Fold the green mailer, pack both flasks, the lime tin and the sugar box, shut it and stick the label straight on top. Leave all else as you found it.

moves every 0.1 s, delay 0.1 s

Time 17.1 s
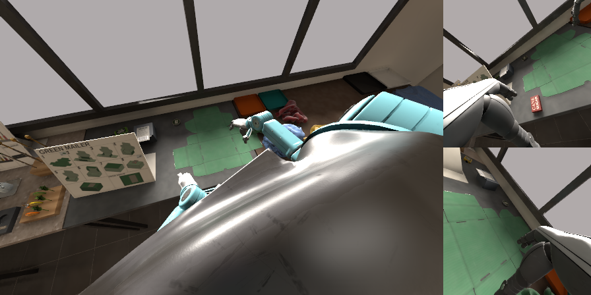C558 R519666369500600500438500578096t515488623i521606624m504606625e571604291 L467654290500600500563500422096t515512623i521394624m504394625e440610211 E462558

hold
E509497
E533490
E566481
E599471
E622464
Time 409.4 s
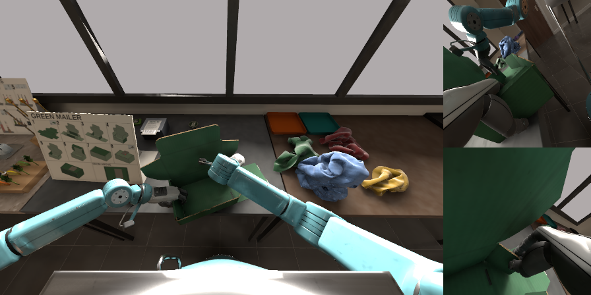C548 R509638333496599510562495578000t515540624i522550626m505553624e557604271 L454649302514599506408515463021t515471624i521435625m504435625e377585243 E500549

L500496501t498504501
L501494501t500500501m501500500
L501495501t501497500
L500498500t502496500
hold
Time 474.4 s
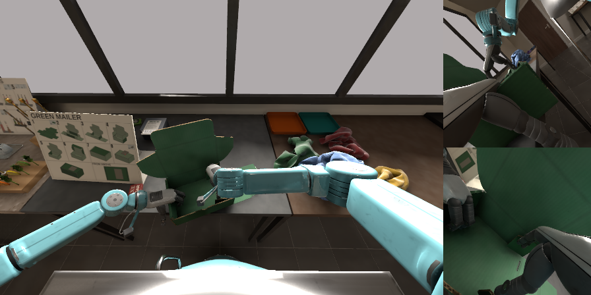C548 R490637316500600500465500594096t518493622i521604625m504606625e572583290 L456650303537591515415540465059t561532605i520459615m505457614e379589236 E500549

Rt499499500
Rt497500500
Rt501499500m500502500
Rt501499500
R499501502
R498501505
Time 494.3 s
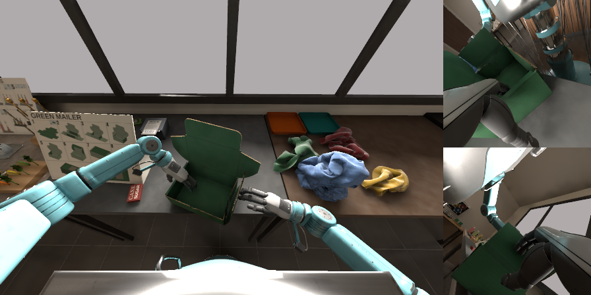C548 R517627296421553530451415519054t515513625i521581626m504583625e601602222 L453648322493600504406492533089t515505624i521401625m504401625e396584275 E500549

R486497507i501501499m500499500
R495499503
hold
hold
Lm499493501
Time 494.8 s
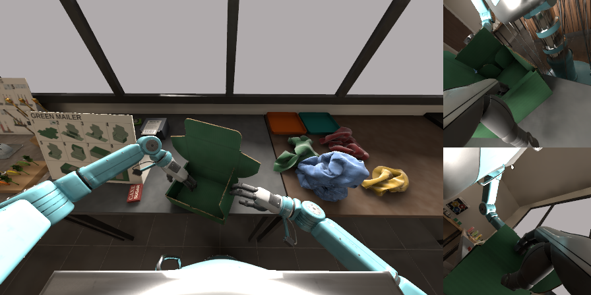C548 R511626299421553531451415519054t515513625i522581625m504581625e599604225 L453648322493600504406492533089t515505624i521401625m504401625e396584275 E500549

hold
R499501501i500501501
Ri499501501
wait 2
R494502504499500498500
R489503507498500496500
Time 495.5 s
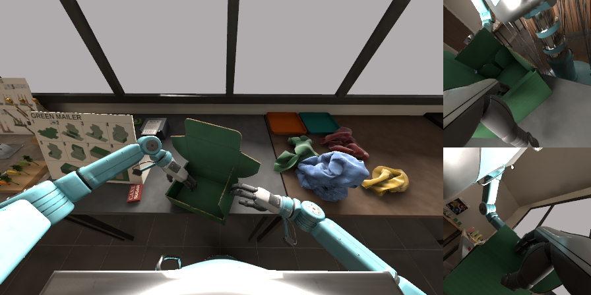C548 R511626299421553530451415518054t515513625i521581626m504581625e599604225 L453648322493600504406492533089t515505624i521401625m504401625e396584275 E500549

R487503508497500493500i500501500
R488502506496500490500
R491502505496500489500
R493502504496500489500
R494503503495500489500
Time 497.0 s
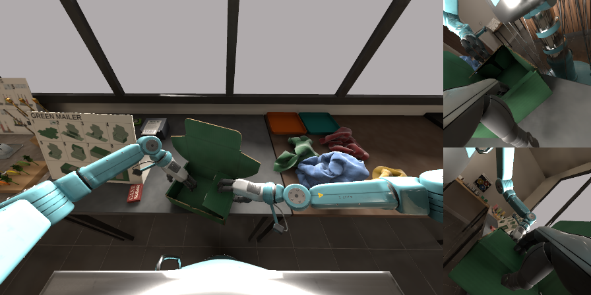C548 R503630303451585519420448530055t515513625i521581626m504583626e609568278 L453648322493600504406492533089t515505624i521401625m504401625e396584275 E500549

R498507501495499488500m500498499
R498508501495500488500
R498509501495500488500m500497499
R499509502496500489500
R500509501496500489500m501497500
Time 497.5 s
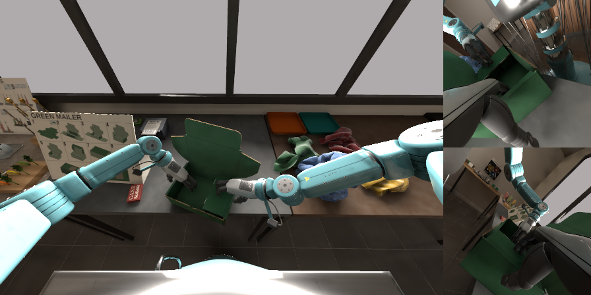C548 R502634303472595511411470534054t515513625i521581626m504583625e594551295 L453648322493600504406492533089t515505624i521401625m504401625e396584275 E500549

R500507501497500492500m501497500
R500504501498500496500
hold
hold
Lm500493501
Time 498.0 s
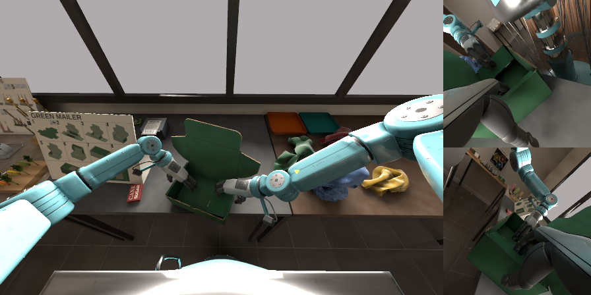C548 R503636303480598508409479535054t515513625i521581626m505581625e589546298 L453648322493600504406492533089t515505624i521401625m504401625e396584275 E500549

Rt507488500
Rt507491501
Rt506486500
Rt506485498
Rt506484497
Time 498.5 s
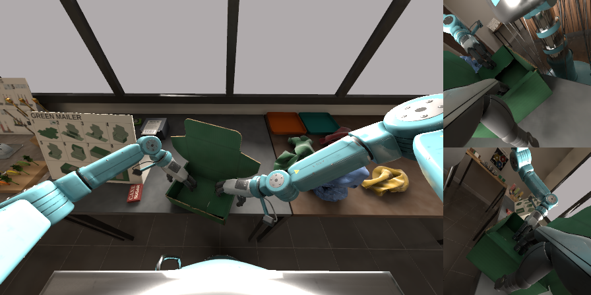C548 R503636303481598508409479535068t522498625i521581626m505581625e589546298 L453648322493600504406492533089t515505624i521401625m504401625e396584275 E500549

Rt506485496
Rt506488496
Rt506489496
Rt505490495
Rt505490495 Lm499494500
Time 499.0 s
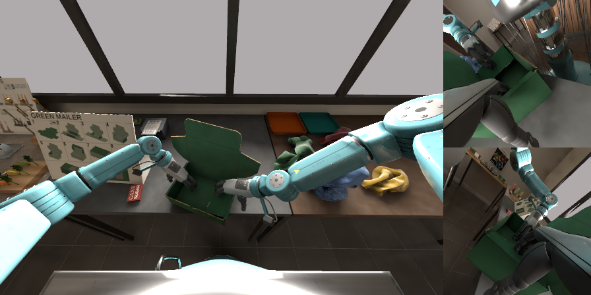C548 R503636303481598508409479535087t531479620i521581626m505581625e589546298 L453648322493600504406492533089t515505624i521401625m504401625e396584275 E500549

Rt505491494
Rt502493496
Rt505493495
Ri500492500m499494501
Rt508496496i501494501m499495502
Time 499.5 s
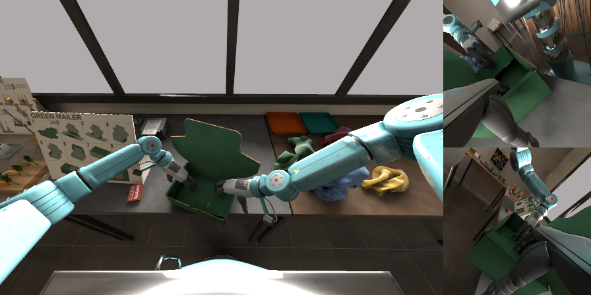C548 R503636303481598508409479535095t539470614i521580626m505580625e589546298 L453648322493600504406492533089t515505624i521401625m504401625e396585275 E500549

Rt509497496
Rt509497496i501499501 Lm500494501
Rt508497495m500498500
Rt508496495m500497501
Rt506496495
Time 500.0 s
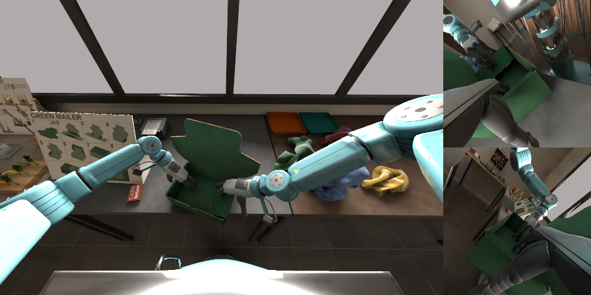C548 R503636303480598508409479535090t551471611i522576627m504577627e589546298 L453648322493600504406492533089t515505624i521401625m504401625e396584275 E500549

Rm500496500
Rt506496494i500498499m499497500 Lm499495502
Rt506498496
hold
Rt504500498
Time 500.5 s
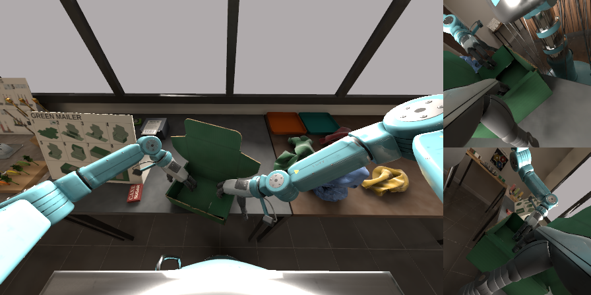C548 R503636303480598508409479535090t561470606i522574626m503575628e589546298 L454648322493600504406492533089t515505624i521401625m504402626e396584275 E500549

hold
R500502501
R500506501501500502500
R501510500501500504500
R501513500501500505500m500498500 Lm499494500
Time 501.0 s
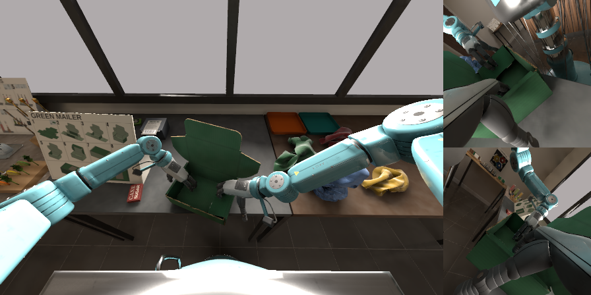C548 R503637303478597509409477534090t564469604i522574626m503574628e590548297 L454648322493600504406493533089t515505624i521401625m504402626e396584275 E500549

R500514500502500505500
R499514501502500505500i500499500
R499514501502500505500i500497500
R499513501502500506500i500496500
R499513501502500506500 Lm500494501
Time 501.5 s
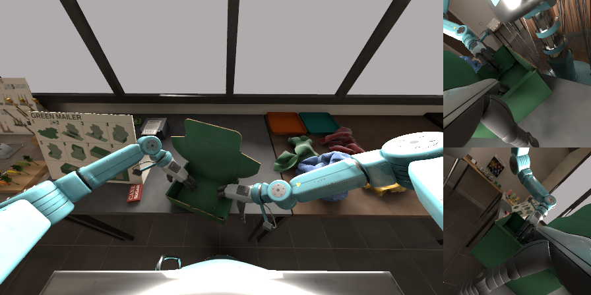C548 R502644303468594512412466533089t564469604i522573626m503573628e597565289 L453648322493600504406492533089t515505624i521401625m504401625e396585275 E500549

R499514501502500506500m500497500
R500514501502500505500m500497500
R501509500m500496500
hold
R500501501
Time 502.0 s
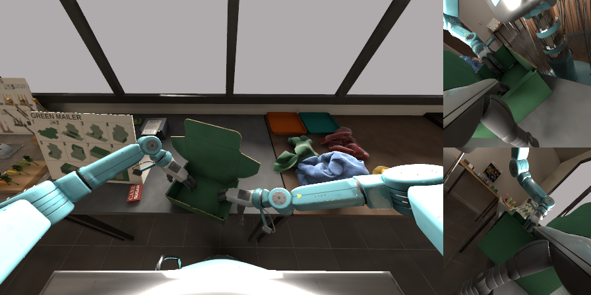C548 R501649303462591514414459532087t564469604i522571626m503571628e600575282 L453648322493600504406492533089t515505624i521401625m504401625e396584275 E500549

Ri500498500m500497500
Ri499492499m501493497
Ri499484496m501488498
Ri500484495
Ri500484495m501492499
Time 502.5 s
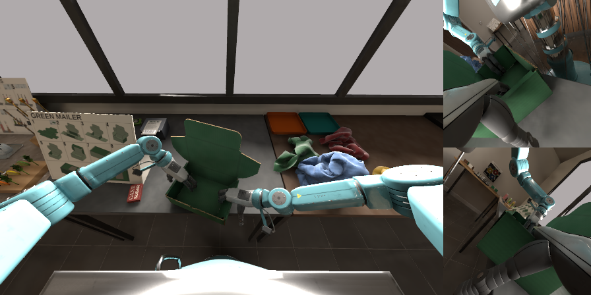C548 R501649303462591514414460532078t564469604i521562624m504563626e600575282 L453648322493600504406492533089t515505624i521401625m504401625e396584275 E500549

Ri500485494
Ri499486493
Ri498486493 Lm499495501
Ri497488494
Ri497491495 Lm499500501
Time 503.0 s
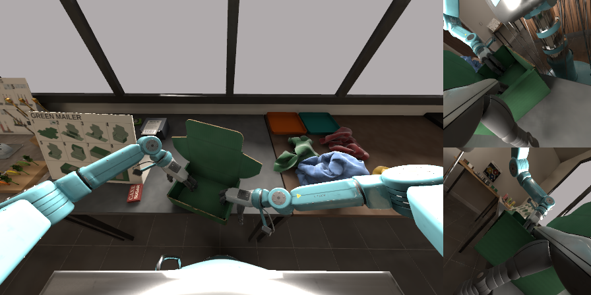C548 R501649303462591515414459532068t564469604i523546619m504557626e600575282 L454648322494600504406493533092t515505624i521401625m504395625e396585275 E500549

Lm499503501
Lm500505502
Lm500507502
Lm500508502
L497506499t500496500i500505500m500506501
L499500500500500502500t500491500i500511500m500511501
L501494500499501500500t500488500i500514500m501514501
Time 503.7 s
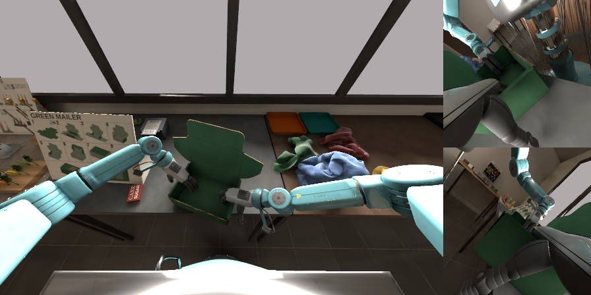C548 R501649303462591515414459532067t564469604i521545618m504557626e600575282 L454648322493600503406493533089t515503624i521404625m503395624e396585275 E500549

Ri499494496 L503493500498501498500t500488500i500514501m501513501
Ri499495496 L504495499498500495500t500488500i500507500m500512500
Ri499493495 L503497499498500494500t500494500i500505500m500512500
Rt500499498i498493494 L503498498498500494500t500495500i500504500m500512500
Rt503500498i498493494 L504499498497500493500t500497500m500505500
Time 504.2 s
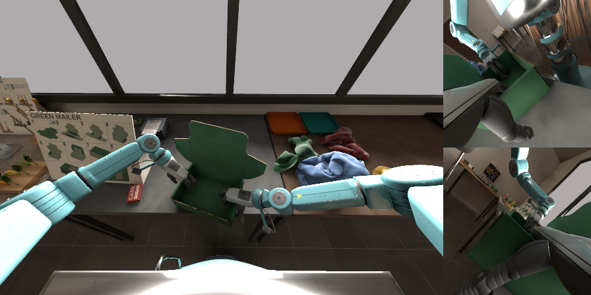C548 R501649303462591514414459532063t564469604i520537612m504557626e600575281 L456645321502600500406502534053t515487624i521420625m504418626e397585274 E500549

Ri498493494 L504500499497500494500t500501500i500501500m500500499
Rt503501499i498493494 L502500500499500496500t500492499i500506499m500502499
Rt503502499i498493493 Lt500499500i500501500m500502500
Lt500494500i500504500
Lt500502500i500498500
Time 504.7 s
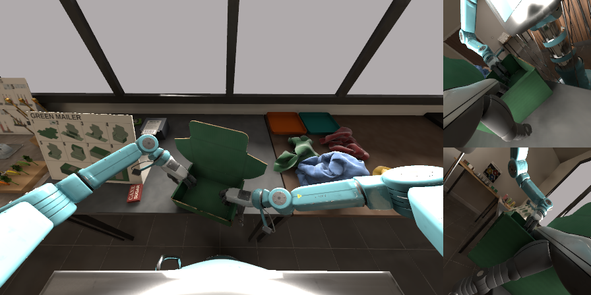C548 R501649303462591514414459532060t568470601i518533609m504557626e600575281 L457645321508600498406509534045t515483624i521424625m504422625e397586274 E500549

Lt500501500i501500500
Lt500496500i500504500m500505500
Lt500496500i500504500
Lt500495500i500504500m500505500
Lt500496500i500504500m500505500
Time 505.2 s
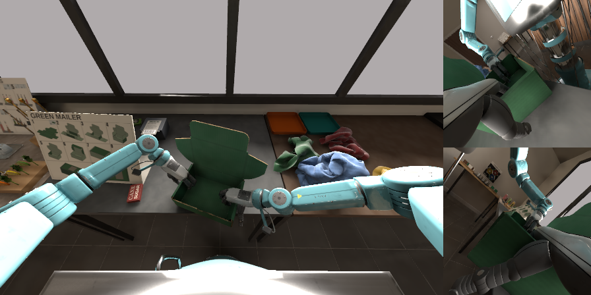C548 R501649303462591514414459532059t569471601i518533609m504557626e600575281 L457645321508600498406509534038t515480624i521428625m504426625e397586274 E500549

Lt500496500i500504500m500505500
Lt500496500i500504500m500505500
Lt500496500i500504500m500505500
Lt500496500i500504500m500505500
Lt500496500i500504500m500505500
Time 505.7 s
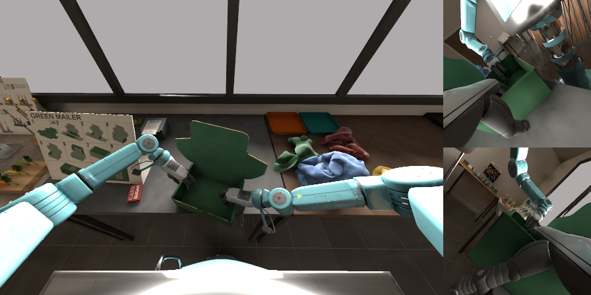C548 R501649303462591514414459532059t569471601i518533608m504557626e600575281 L457645321508600498406509534027t515475624i521433625m504433625e397586274 E500549

Lt500496500i500499500m500500499
Lt500496500m500499500
Lt500496500i500498500
Lt499496500
Lt499496500
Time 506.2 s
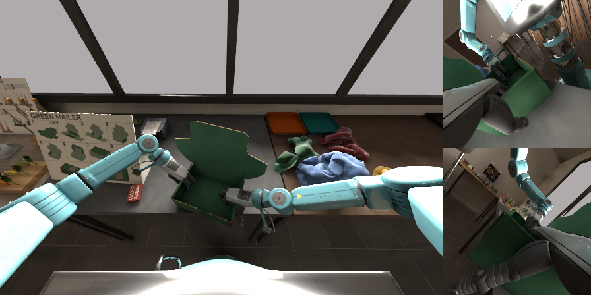C548 R501649303462591514414459532059t569471601i518532608m504557626e600575281 L457645321508600498406509534021t516469624i521432625m504433626e397586274 E500549

Lt500496500
Lt500496500
Lt500496500
Lt500496500
Lt500496500
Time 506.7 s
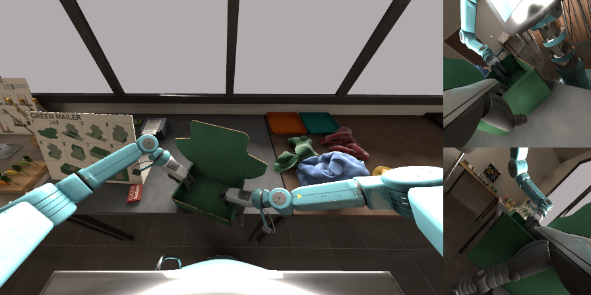C548 R501649303462591514414459532059t569471601i518532608m504557626e600575281 L457645321508600498406509534016t515463624i521432625m504433626e397586274 E500549

Lt500496500
Lt500496500
Lt500498499i500502499m500502499
Lt501489495i500509498m500506498
Lt502479489i499516495m500509496
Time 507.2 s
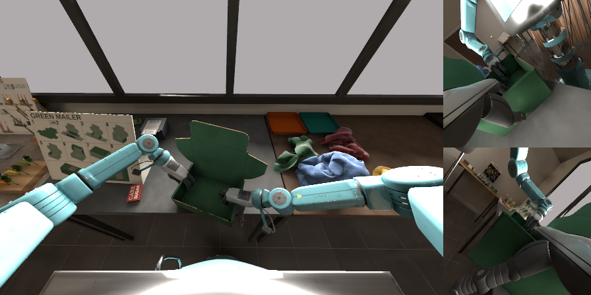C548 R501649303462591514414459532059t569471601i518533608m504557626e600575281 L457645321508600498406509534010t515458624i521433625m504433625e397586274 E500549

Rt500498500 Lt503474486i499519493m500511496
Rt503499498
hold
Rt500498498
Rt499498499
Rt499498499
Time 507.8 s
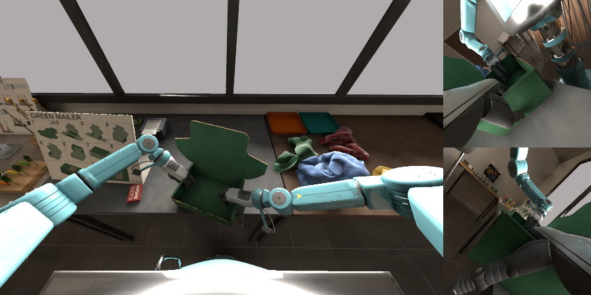C548 R501649303462591514414459532060t571470600i518532608m504557626e600575281 L457645320508600498406509534004t515454622i521436624m504436625e397586274 E500549

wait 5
R503500499
R505499499
R506499498
R507500498t493502506
R508501498t495504506 Lt503478488i499518493m501510496
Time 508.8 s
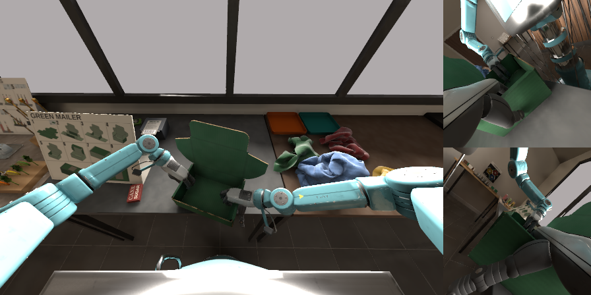C548 R502648303462591514414459532062t570468599i518532608m504557626e601575280 L458645320509600497406509534003t515454622i521436624m504435625e397586274 E500549

R508501497500499500500t497502504
R507500497t503500499
R507501497t504499497
R506501497
Lt503480489i500520493m500511495
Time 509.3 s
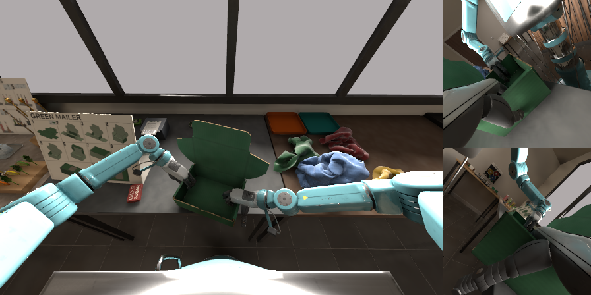C548 R505648302462591515414459531058t569473604i519535611m504557626e603575278 L458645320509600497407509534003t515453622i520435624m504435625e397586274 E500549

Rt501498498
hold
Ri501499497m500491494
Rm500485492
Rm501486491
